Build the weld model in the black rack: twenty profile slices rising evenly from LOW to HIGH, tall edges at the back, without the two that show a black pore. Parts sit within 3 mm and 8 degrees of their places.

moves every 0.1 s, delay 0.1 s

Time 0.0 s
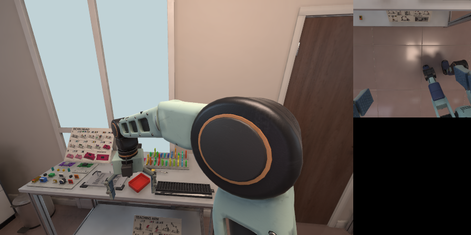C517 R458607340500600500598500518138e519517280

hold
R500498500
R500492500e500492500
R500484500e500483500
R500477500e500478500
R500473500e500478499
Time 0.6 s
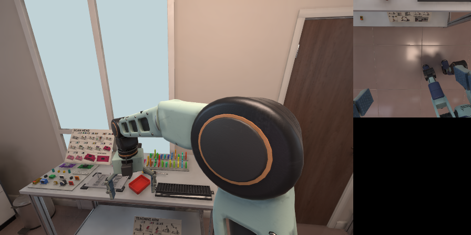C517 R458606340500600500598500518138e519517280

R500476500e500479499
R500479500e500480500
R500481500e500480500
R500480500e500480500
R500480500e500480500
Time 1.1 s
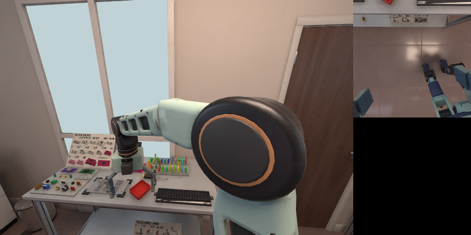C517 R458605340500600500598500518138e519517279

R500481500e500480501
R500486500e500480502
R500494500
hold
hold
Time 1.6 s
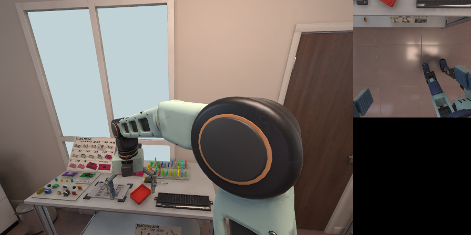C517 R458607340500600500598500518138e519517280

hold
R500499500
hold
B502502499
B507506496
B513512492
B519517488
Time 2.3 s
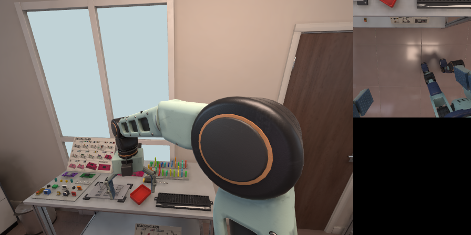C517 R458606340500600500598500518138e517517281

B524521485
B529525483
B533529481
B536531479
B538533477
